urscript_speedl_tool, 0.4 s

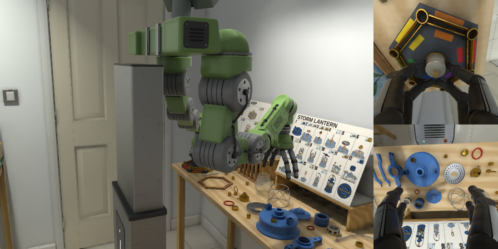R 374 416 1174, 0 100 0, -39 0 92, 126, tips 18 -74 147, 18 74 147, -18 74 147, -18 -74 147. L 79 582 1802, -2 99 17, -99 0 -12, 37, tips 18 26 147, 18 -27 147, -18 -9 141, -18 8 141. Base. Camera 1431, 0 20 98, 100 -2 0

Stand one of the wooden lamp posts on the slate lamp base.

speedl(in_tool([0.000, 0.000, 0.000, 0.00, 0.00, 0.00]), a=5) # right
rq_move(0) # right
set_thumb([0.000, 0.000, 0.000]) # right
set_index([0.000, 0.000, 0.000]) # right
set_middle([0.000, 0.000, 0.000]) # right
set_ring([0.000, 0.000, 0.000]) # right
speedl(in_tool([0.000, 0.000, 0.000, 0.00, 0.00, 0.00]), a=5) # left
rq_move(151) # left
set_thumb([0.000, 0.018, 0.000]) # left
set_index([0.000, -0.016, 0.000]) # left
set_middle([0.000, -0.051, 0.012]) # left
set_ring([0.000, 0.054, 0.012]) # left
set_base([0.000, 0.000, 0.000])
